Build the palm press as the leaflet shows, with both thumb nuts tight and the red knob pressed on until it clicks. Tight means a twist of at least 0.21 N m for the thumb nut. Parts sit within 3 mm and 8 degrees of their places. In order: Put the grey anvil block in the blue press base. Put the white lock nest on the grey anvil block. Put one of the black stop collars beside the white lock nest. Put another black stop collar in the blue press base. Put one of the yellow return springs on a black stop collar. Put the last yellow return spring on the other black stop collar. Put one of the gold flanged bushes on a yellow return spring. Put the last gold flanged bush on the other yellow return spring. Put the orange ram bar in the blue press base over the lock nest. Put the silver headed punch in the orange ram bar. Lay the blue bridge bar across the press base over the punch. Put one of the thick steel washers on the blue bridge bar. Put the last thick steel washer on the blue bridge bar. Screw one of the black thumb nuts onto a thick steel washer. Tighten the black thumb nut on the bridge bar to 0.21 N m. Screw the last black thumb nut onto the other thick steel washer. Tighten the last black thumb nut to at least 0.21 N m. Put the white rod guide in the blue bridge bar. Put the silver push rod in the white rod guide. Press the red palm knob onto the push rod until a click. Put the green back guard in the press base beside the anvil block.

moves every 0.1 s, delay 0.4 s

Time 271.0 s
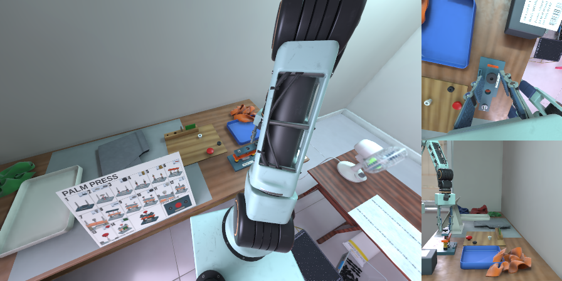C551 R567648366500600499578500438044e538514314

R500500500500500500460
R500500500500500500460
R500500500500500500460
R500500500500500500462
R500500500
hold
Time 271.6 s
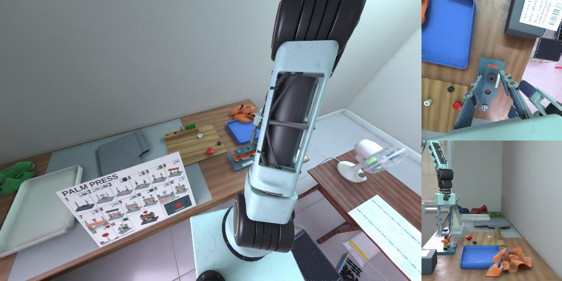C551 R567648366500600499578499437044e538514314

hold
hold
hold
hold
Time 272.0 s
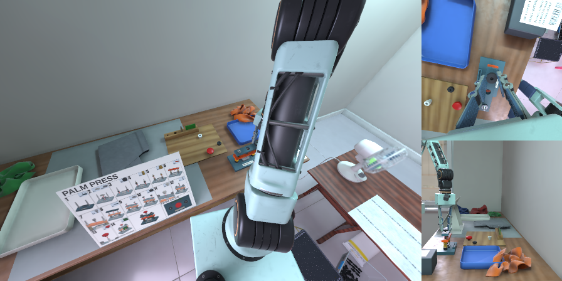C551 R567648366500600499578499437028e538514314

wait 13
R500500500500507500500
R500500500500523500500
R500500500500535500500
R500500500499540500500
R500500500499539500500
R500500500500539499500
R500500500500540499500
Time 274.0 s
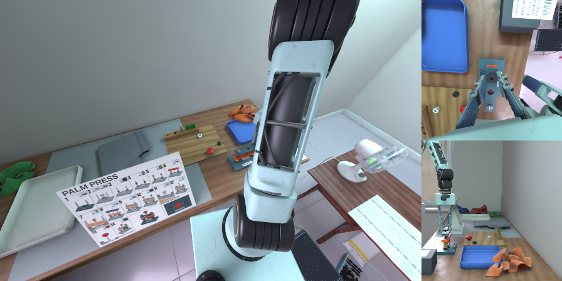C551 R566648365500600499562499421028e537514314

R500500500499539499500
R500500500499539499500
R500500500500539500500
R500500500500540500500
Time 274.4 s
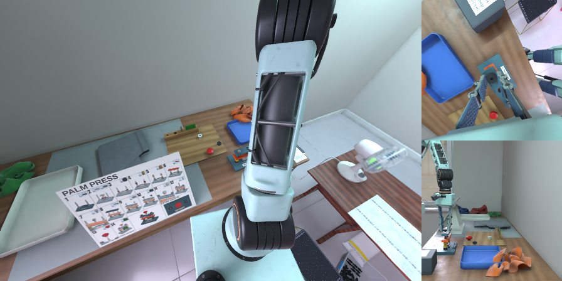C551 R565648365499600499507499400028e532515316

R500500500499539499500
R500500500499539499500
R500500500500540500500
R500500500500540500500
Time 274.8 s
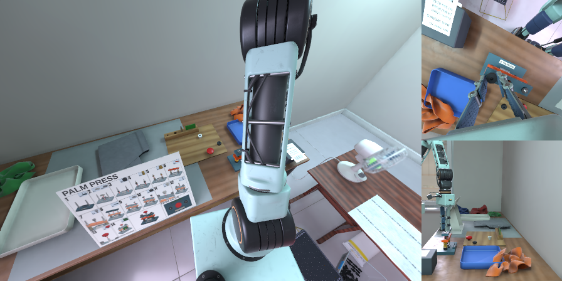C551 R564648365499600499450499414028e527516318

R500500500500539499500
R500500500499540499500
R500500500499539499500
R500500500500539499500
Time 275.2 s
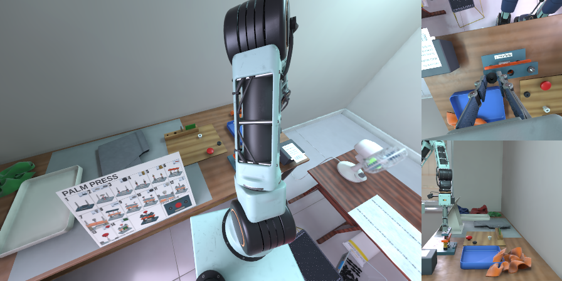C551 R563648367499600499410499457028e522518320

R500500500500539499500
R500500500500539499500
R500500500500532499500
R500500500499516499500
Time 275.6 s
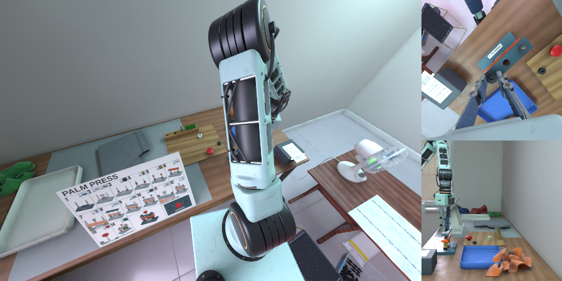C551 R563648368499600499401499516028e516521322

hold
R500500500500500500500
hold
hold
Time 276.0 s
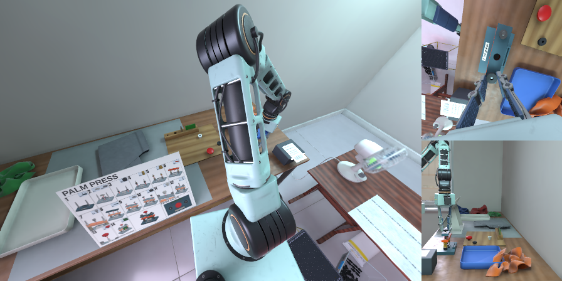C551 R563648369499600500421499562028e511524324

R500500500500500500516
hold
hold
hold
hold
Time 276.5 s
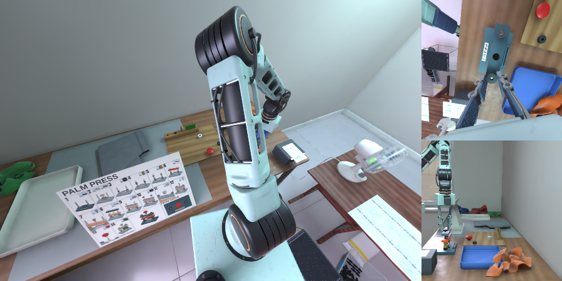C551 R563648369499600500422500563028e510525324

hold
hold
hold
hold
hold
